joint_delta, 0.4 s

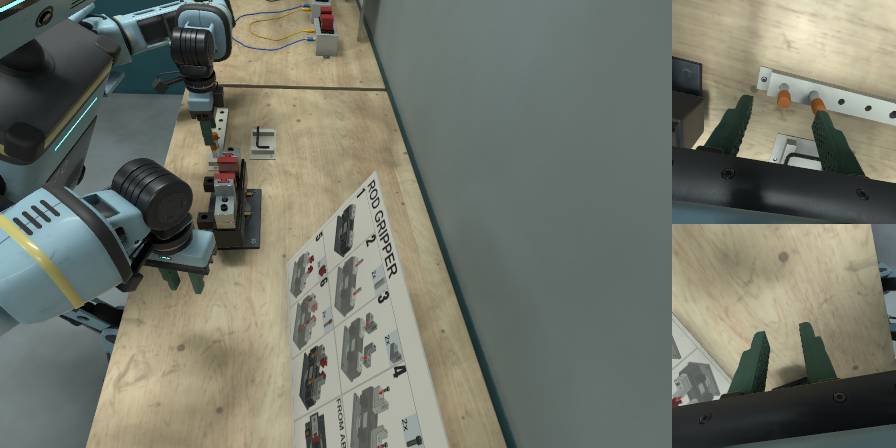R joints 154 58 -111 117 -71 89 151, 441 -281 126, -1 0 -100, -100 9 1, 30. L joints 126 45 -80 132 -78 98 -83, 366 164 96, 1 0 -100, -15 99 0, 58. Torso joints 357. Base. Camera 649 -618 694, 4 65 -75, 100 3 9

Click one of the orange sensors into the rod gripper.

L494500497502492497495500
